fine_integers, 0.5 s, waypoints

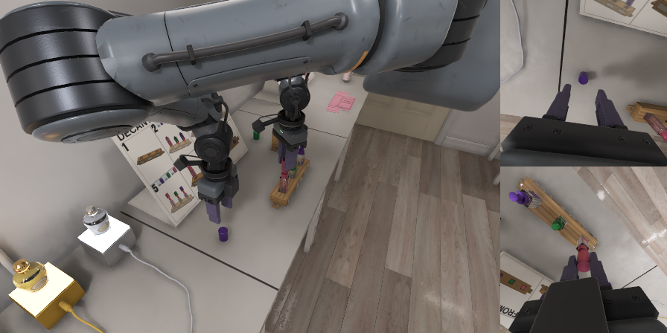R 240 27 943, 0 0 -100, -80 60 1, 25. L 323 246 913, 0 0 -100, 1 -100 0, 46. Camera 46 624 1440, 35 -68 -64, -89 -46 0
23955,2680,94317,14048,-28079,-74,2452,32307,24607,91315,31387,93,-2,4563

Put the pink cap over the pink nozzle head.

24189,2475,93647,14060,-28081,-70,1790,32310,24621,91316,31385,96,1,4563
